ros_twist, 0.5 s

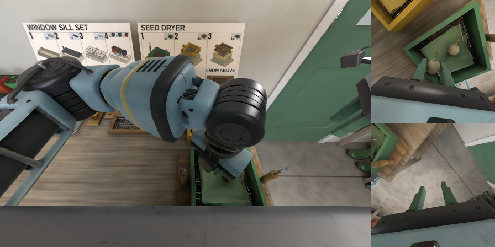R 392 -375 186, 0 0 -100, 86 -52 0, 40. L 320 -66 105, 0 1 -100, -70 -72 -1, 32. Base. Head 0 54. Camera 204 0 448, 59 0 -81, 0 -100 0

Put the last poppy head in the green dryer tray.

right_twist: {linear: {x: 0.000, y: 0.000, z: 0.000}, angular: {x: 0.00, y: 0.00, z: 0.00}}
right_gripper: {position: 0.040}
left_twist: {linear: {x: -0.029, y: -0.025, z: -0.093}, angular: {x: -0.01, y: 0.00, z: -0.03}}
left_gripper: {position: 0.030}
cmd_vel: {linear: {x: 0.000, y: 0.000}, angular: {z: 0.000}}
head: {pan: 0.00, tilt: 0.00}
